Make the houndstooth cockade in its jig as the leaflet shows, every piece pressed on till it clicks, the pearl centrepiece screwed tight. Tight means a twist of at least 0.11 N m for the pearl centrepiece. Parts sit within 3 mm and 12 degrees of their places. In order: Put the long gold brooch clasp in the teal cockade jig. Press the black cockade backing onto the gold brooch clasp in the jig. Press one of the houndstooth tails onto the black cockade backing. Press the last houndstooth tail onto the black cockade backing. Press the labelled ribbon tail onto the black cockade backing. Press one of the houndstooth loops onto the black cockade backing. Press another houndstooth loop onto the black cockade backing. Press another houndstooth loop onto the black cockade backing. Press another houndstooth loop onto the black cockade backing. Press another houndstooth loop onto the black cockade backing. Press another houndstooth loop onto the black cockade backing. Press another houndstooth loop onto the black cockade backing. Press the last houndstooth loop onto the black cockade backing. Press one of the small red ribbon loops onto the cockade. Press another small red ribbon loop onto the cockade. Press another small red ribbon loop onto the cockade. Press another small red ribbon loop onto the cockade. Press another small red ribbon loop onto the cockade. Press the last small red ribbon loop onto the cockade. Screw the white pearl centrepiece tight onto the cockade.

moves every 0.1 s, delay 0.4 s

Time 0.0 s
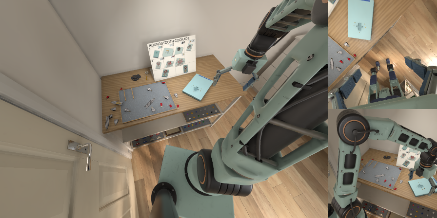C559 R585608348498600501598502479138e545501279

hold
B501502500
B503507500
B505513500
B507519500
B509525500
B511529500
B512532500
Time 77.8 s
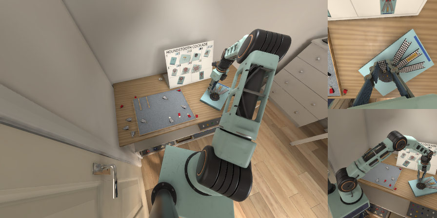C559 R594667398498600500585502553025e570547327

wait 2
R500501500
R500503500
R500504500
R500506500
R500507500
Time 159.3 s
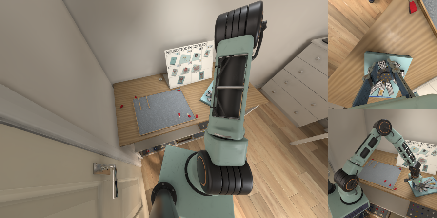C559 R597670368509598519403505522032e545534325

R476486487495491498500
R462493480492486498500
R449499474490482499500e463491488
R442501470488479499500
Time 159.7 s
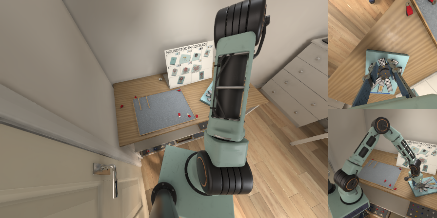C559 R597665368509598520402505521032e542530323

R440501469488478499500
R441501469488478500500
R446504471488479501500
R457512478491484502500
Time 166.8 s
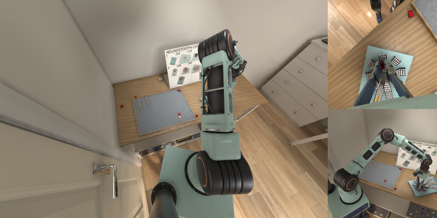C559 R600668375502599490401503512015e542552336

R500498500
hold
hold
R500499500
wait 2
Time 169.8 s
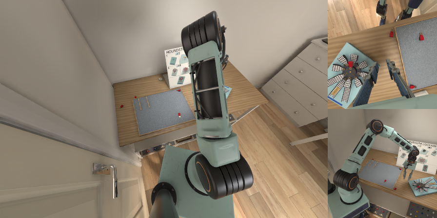C559 R567661372499599488407495464030e524539327

R433500497499473507500
R434500496500472507500
R434500495501472507500
R434500496501473508500
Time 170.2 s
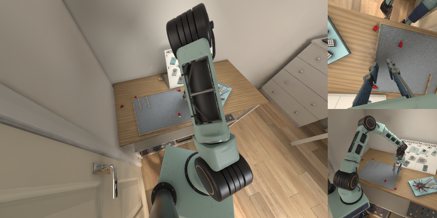C559 R537660371497599487432488428030e514534321

R431500498501473508500
R431500498501472508500
R432500497501472508500
R434500497502473509500e481514499
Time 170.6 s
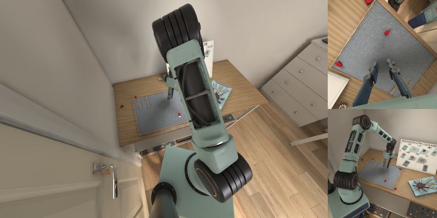C559 R508660369493598484470483406030e506533317

R432500497502473509500e481517500
R433500498502473509500e483520503
R433500499502473509500
R433500498503473509500
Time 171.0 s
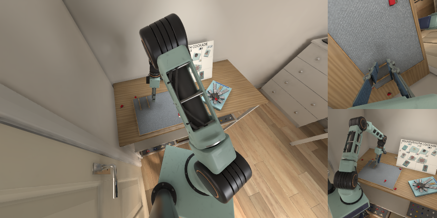C559 R478660368490598482513483402030e499537316

R435502496503475509500
R444509497503478508500
R456517498502483507500
R472522499501489505500
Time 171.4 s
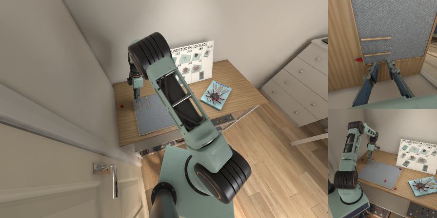C559 R448660367486597479555490417030e490547317

R485522500501494503500
R494517501501498502500
R498510501
hold
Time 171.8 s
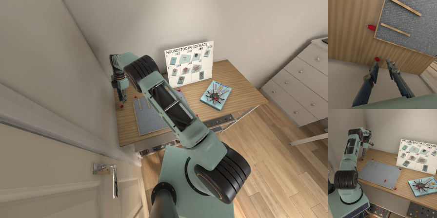C559 R424664366483596477580500440030e482564319

R501501500
hold
hold
hold
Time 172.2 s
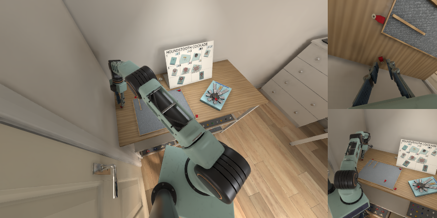C559 R420671366482595476583502445030e481572320

R499501500
R498504501
R498508502
R499511502
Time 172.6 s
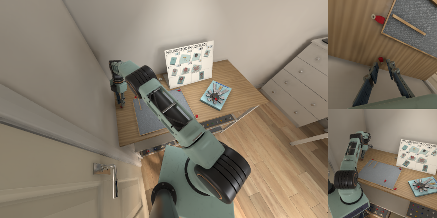C559 R420671366481595476583502444030e481572320

R500511501
R500510500
R500505500
R500502499
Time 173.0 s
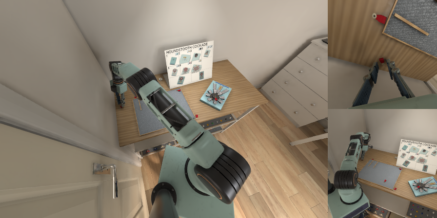C559 R419674367482595476583502444030e481574320

hold
hold
hold
R500501500500500500470
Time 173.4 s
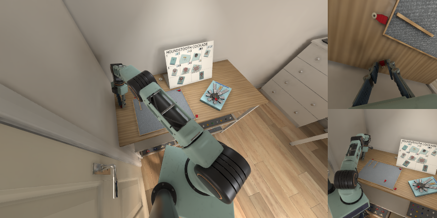C559 R419677367481595476583502444030e481578321

hold
hold
hold
hold
hold
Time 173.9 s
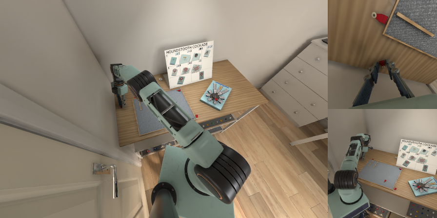C559 R419677367481595476583502444027e480577321

R500497500
R500492500
R500488501
R500485501
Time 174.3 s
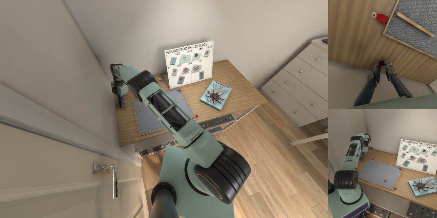C559 R419677367481595476583502444015e481577321

R500487500
R500494499
R499499500
hold
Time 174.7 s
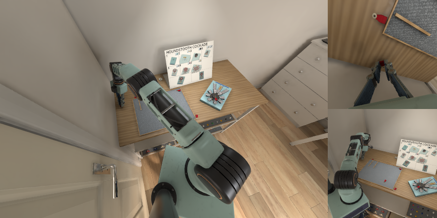C559 R419674367481595477583503444015e481575320

hold
hold
R502497500
R506492500500501500500
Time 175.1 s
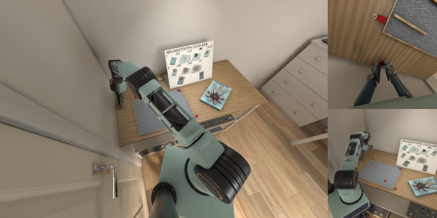C559 R419671367481595476583502444015e481573320

R516483501500504499500
R530478501501507498500
R546478502501511498500
R559483503501513497500
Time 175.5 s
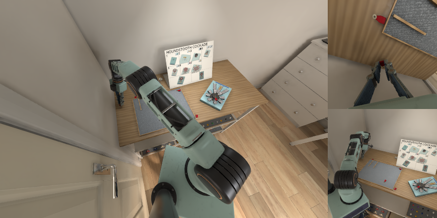C559 R420670367481595476583503444015e481573320

R565492504501514497500
R567499503501516497500
R568503503501516497500e523474496
R568503504501516497500
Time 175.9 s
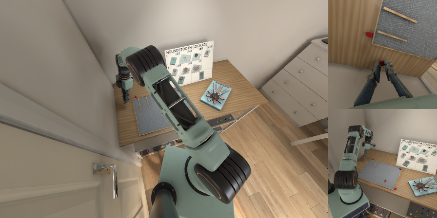C559 R435661368480596481575502433015e487554318

R568501503500516497500
R569499503500516498500
R568499504501516498500
R568499505501516498500
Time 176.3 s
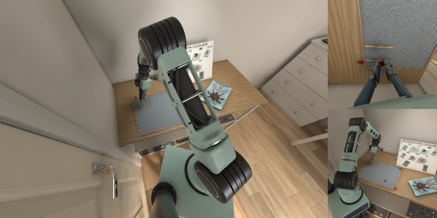C559 R464661369479597488557502418015e499537316

R568499504501516499500
R567499503501516499500
R568500504501516499500
R566501505501516500500
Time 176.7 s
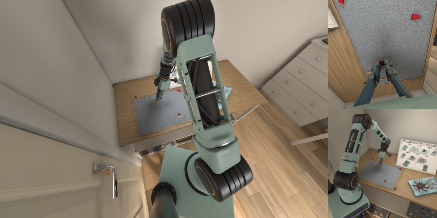C559 R491661370479598494537502407015e512529316

R567500505501516500500
R567499505501516500500
R566500505501516501500
R566501505501516501500e530507506
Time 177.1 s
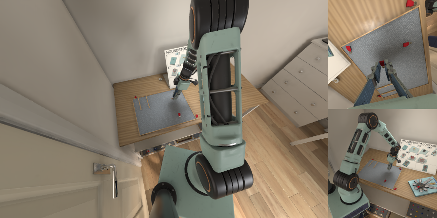C559 R525660372480598501510503401015e525526317

R567501505501516501500e530509506
R565500505502516502500e532510506
R567500504502517502500e534512505
R566499504501516502500
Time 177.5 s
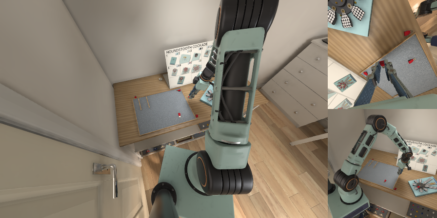C559 R551660374479598507488505401015e540526319

R565499503501516502500
R560500502501514503500
R548505501501511502500
R535509501501509501500
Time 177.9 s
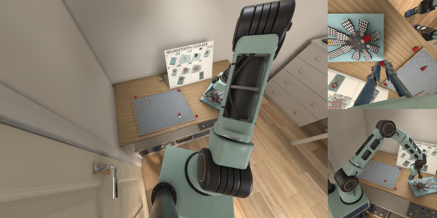C559 R583661377479597515461505408015e554531322

R518512501501505500500
R507512501
R502508501
hold
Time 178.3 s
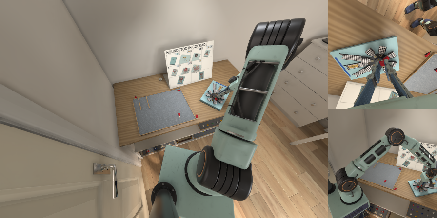C559 R607662377478596519444504417015e569539323

R500500500
hold
hold
hold
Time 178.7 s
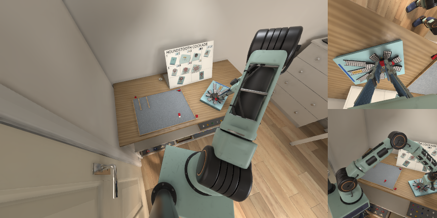C559 R610666378479596521442504419015e573543324

R500500500500501500500
R499501500500502500500
R499502500
R499504500500501500500
R500506500
R500507500
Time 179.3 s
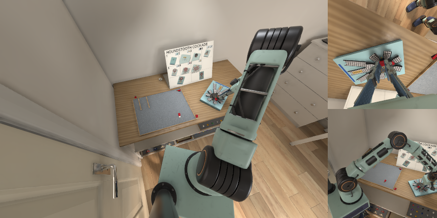C559 R610666378479596521441505420015e573543324

R500506500
R500504500
hold
hold
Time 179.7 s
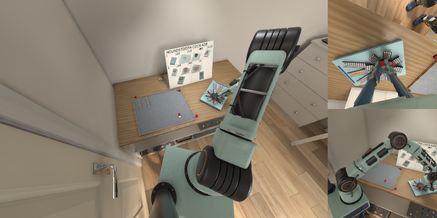C559 R610668378479596521440504420015e573544324

R500500501
R500497501
hold
R500497500
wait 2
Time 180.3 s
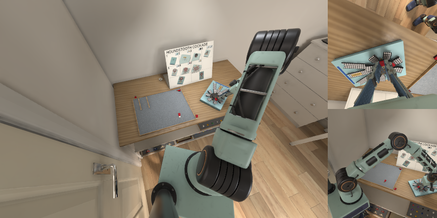C559 R610668378479595521440504420015e573545325

hold
R500501500
R500502500
R499503500
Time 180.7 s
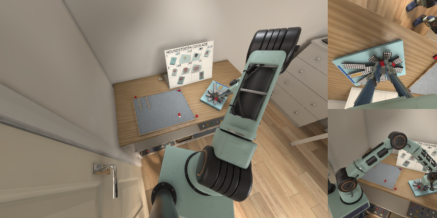C559 R610668378479596521440504420015e573544324

R499502500500500500514
R499501500500500500507
hold
R500500500
hold
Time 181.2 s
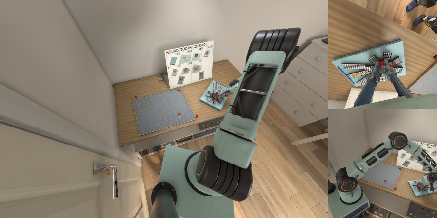C559 R610668378479596521440504420015e573544324

hold
R500497500
R500493501
R499486500500500500504
R496481501500500500507
R487484504500498499500
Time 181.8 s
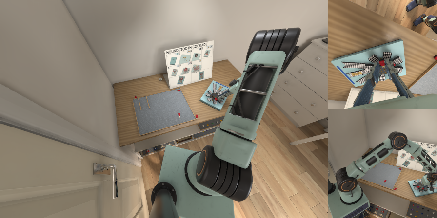C559 R610668378479596521440504420022e573544325

R476491508499495497500
R460496514498492495500
R446499518498490494500
R440499521497489493500
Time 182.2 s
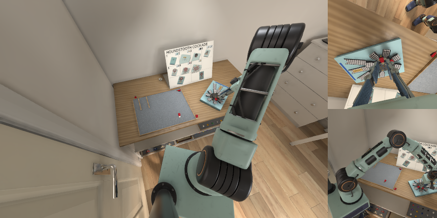C559 R609663378479596521440505420029e571541323

R436499522497488492500e448499508
R435499521497488493500e448502507
R434500519496488493500
R436501520496488493500
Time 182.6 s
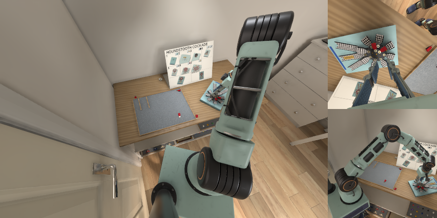C559 R593660383484597517449507414029e559536325

R437502522496488494500
R442504521496489495500
R452508517497490496500
R466514512498493497500
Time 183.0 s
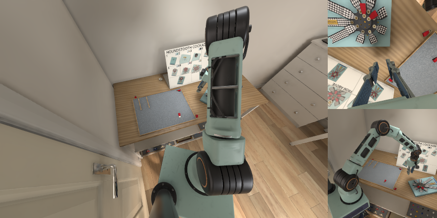C559 R565660393492599510466507406029e536537327

R479519508499496499500
R489518504500498500500
R497513501
R500506500
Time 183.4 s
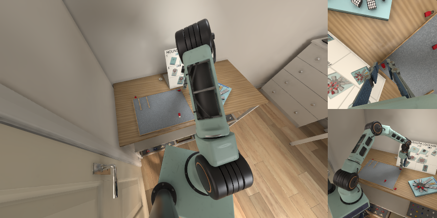C559 R542661400499600504482504402029e520545330

hold
hold
hold
R501502500
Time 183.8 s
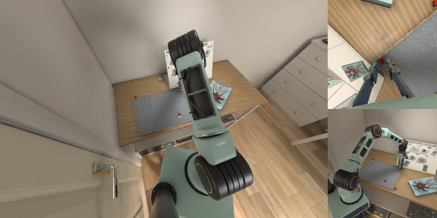C559 R533669403501600502487502401029e517551332

R501504500500499500500
R501508500
R502511501
R501512501
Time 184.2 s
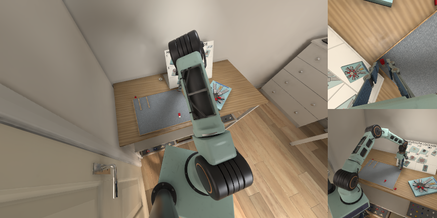C559 R533669403501600502487503401029e517551332

R500509501
R500505500
hold
hold
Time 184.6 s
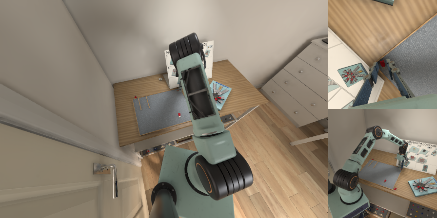C559 R534673404501600502488502401029e518553333

R500500500500500500471
hold
hold
hold
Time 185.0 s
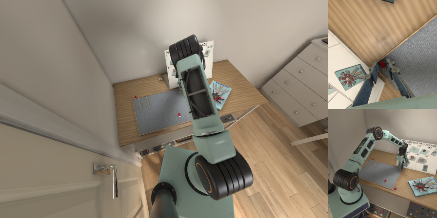C559 R534675404501600502488503401029e518555334

hold
hold
hold
R500495500
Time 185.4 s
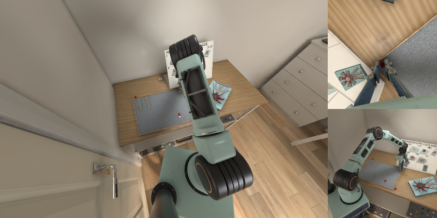C559 R534675404501600502488503401015e518555334

R500490500
R500485500
R500485501
R500489501
hold
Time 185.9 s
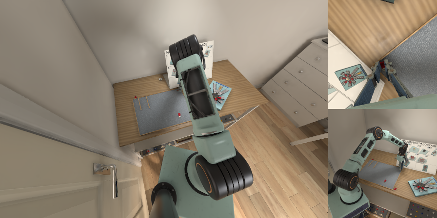C559 R534675404501600502488503401015e518554334

hold
R500500500
hold
hold
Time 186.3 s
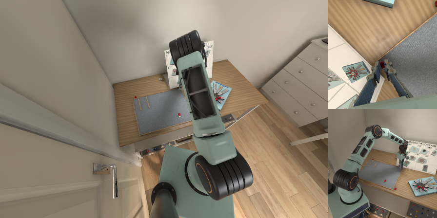C559 R534669404501600503488503401015e518551333

R502497500500499500500
R505493499
R515486496500497500500
R527481493500495500500
R543483490500492500500
R556489488500489499500
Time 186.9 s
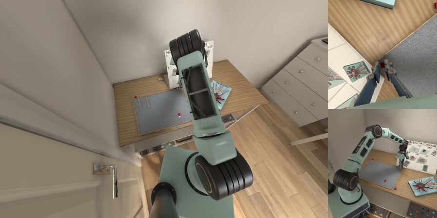C559 R535668404501600502489503401015e518551332

R563496487500488499500
R566499487500487499500
R567501487500487499500e537500501
R567501488500487499500e537502500
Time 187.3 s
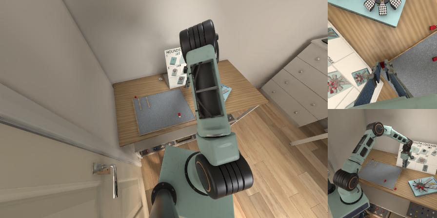C559 R546661401501600503497503400015e524544331

R566501487500487499500e539503499
R563501487501487499500e538504497
R555502488501489499500e533506497
R545504490500491499500
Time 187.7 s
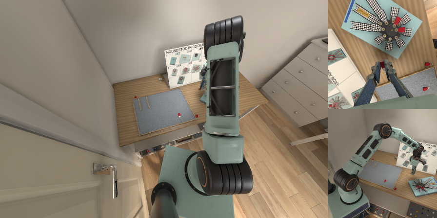C559 R579660395501600504519503402015e540541330

R530508495500494499500
R516513498500497499500
R507511499
R501506500501499500500
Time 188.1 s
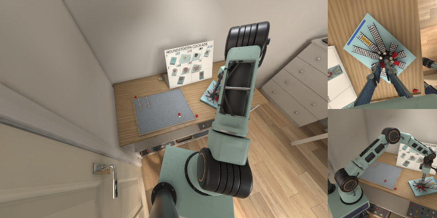C559 R605661390501600504536504407015e557544330

hold
hold
R500500500
hold
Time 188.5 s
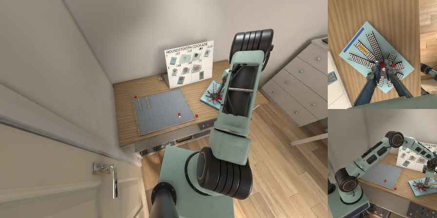C559 R612665388502600504541503409015e563548330

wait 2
R500501499
R500503498
R500504498
R500506499
R500507500
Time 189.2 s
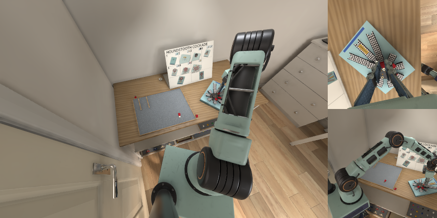C559 R612666389502600505541504409015e563548330

R500506501
R500505500
hold
hold
